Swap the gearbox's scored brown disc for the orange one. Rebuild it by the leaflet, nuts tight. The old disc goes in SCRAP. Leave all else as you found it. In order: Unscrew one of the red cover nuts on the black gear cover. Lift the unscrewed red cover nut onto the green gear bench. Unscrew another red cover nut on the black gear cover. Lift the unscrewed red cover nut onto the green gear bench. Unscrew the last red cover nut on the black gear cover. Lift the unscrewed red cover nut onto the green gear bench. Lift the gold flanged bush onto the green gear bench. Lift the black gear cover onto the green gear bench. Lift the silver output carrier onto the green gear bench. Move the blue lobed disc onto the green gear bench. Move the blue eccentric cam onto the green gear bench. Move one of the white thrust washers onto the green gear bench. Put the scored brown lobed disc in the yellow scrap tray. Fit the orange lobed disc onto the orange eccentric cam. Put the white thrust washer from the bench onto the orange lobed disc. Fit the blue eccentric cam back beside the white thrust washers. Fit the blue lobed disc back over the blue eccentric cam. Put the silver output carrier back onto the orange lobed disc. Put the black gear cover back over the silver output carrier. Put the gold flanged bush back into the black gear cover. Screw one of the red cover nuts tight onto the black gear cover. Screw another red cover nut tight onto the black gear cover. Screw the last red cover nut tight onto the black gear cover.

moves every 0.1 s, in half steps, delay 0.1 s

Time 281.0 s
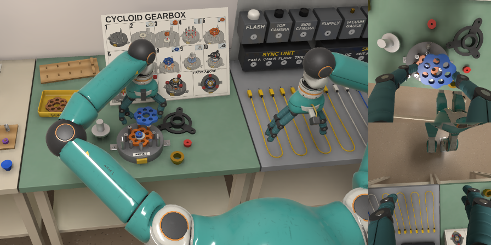C546 R584719453500600500401500487126t500425646i512574647m488574647e649697463 L478742484497600499599503511076t500552644i512471647m488447647e439702426

L473538480500538500500
L492546495
L500540500498504501500
L500526500
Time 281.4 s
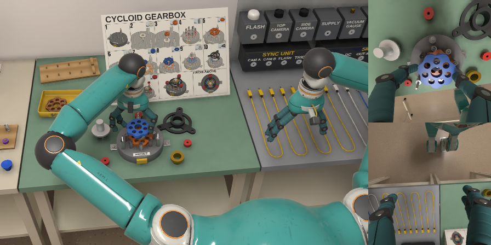C546 R584719453500600500401500487126t500425646i512574647m488574647e649697463 L473750481497600500599503488076t500552644i512471647m488447647e434706419

L500512500
L500504500
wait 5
L502502499
L504504500500498500500
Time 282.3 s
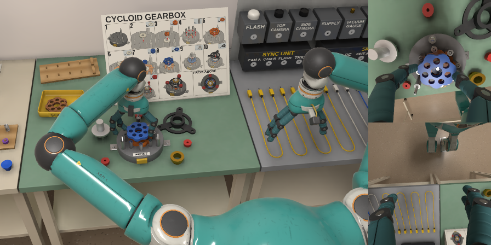C546 R584719453500600500401500487126t500425646i512574647m488574647e649697463 L473753481497600499599503487076t500552644i512471647m488447647e433707420

L503504501
L500504500
L499506498
L500506500
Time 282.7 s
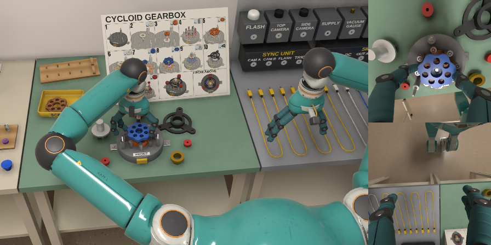C546 R584719453500600500401500487126t500425646i512574647m488574647e649697463 L473754481497600499599503488076t500552644i512471647m488447647e433707420

L500506500
L500504500
L500502500
hold
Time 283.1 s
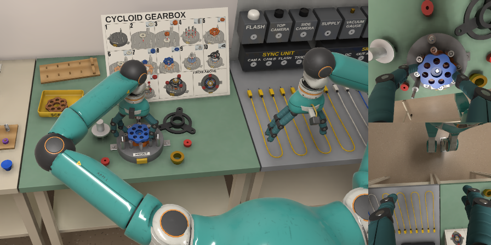C546 R584719453500600500401500487126t500425646i512574647m488574647e649697463 L473755481497600499599503488076t500552644i512471647m488447647e433707420

hold
L500502500
L500504500
L500506500e501492497
L500506500e501492497
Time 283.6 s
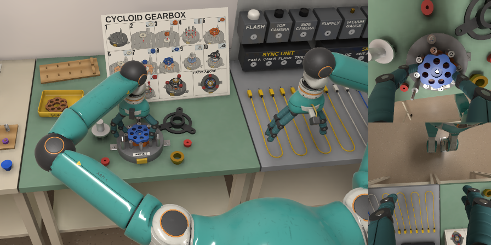C546 R584719453500600500401500487126t500425646i512574647m488574647e649697463 L473756481497600499599503488076t500552644i512471647m488447647e433708420

Le499500498
hold
L500500500
hold
Lt500499501i500501500
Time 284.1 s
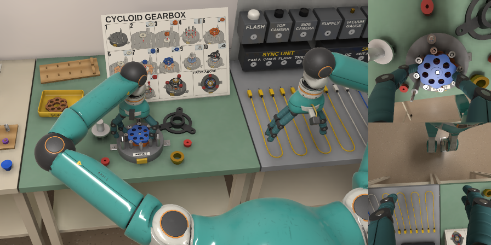C546 R584719453500600500401500487126t500425646i512574647m488574647e649698463 L473757481497600499599503488076t500552644i512471647m488447647e433707419

hold
Lt500501500i500499500m500499500
L500498500t500503499i500496500m500497500
Lt500505499i500493500m500494500
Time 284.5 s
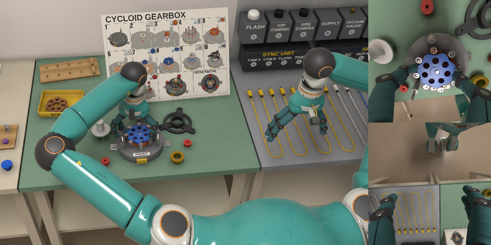C546 R584719453500600500401500487126t500425646i512574647m488574647e649698463 L473756481497600499599503488076t500552645i512470647m488447647e433707419

L500496500t500506500i500484500m500491500
L500492500t500502501i500479500m500495500
L500476500t500499501m500500499
L500462500m500504500
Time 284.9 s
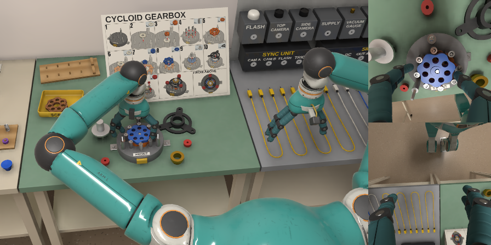C546 R584719453500600500401500487126t500425646i512574647m488574647e649698463 L473755481497600499599503488092t500558645i512457647m488439647e433707419

L500472500m500506499
L500490500m500505500
hold
hold
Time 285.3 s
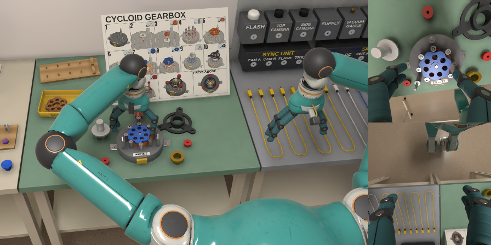C546 R584719453500600500401500487126t500425646i512574647m488574647e649698463 L473750481497600499599503488092t500555645i512447647m488445646e434705420

L498474501t500496500i500503499m500505500
L489450504t500489500i500511499m500512500
L459456516502494499500t500489500i500511500m500512500
L427476528501490497500t500491500i500513500m500512500
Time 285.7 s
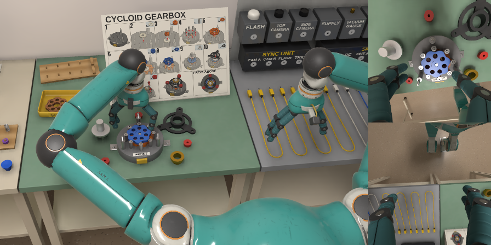C546 R584719453500600500401500487126t500425646i512574647m488574647e649698463 L472744481497600500599503488084t500552645i512450646m488450647e435704420

L410490534499488496500t500494500i500513500m500512500
L408502535499486498500t500496500i500512500m500512500e499500498
L420518531502488499500t500495500i500512500m500512500e498504501
L437532526502492499500t500490500i500512500m500512500
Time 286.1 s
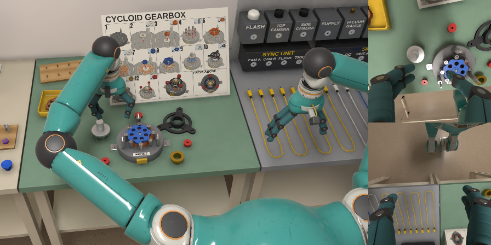C546 R584719453500600500401500487126t500425646i512574647m488574647e649697463 L455742488500600499600500497060t500542645i512465646m488464647e434704420

L465540514t500488500i500505500m500506500
L489538504t500488500i500505500m500505500
L500522500t500495500i500501500m500501500
Lt500496499i500506499m500506499
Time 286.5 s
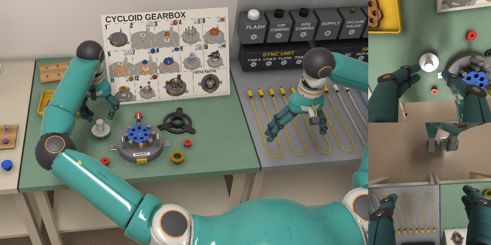C546 R584719453500600500401500487126t500425646i512574647m488574647e649697463 L446749492501600500600499500039t500531645i512474646m488474647e433707420

Lt500497500i500502500m500503500
Lt500495499i500503499m500503499
L500500500t500487497i500508498m500508498
Lt500499500i500501500m500501500
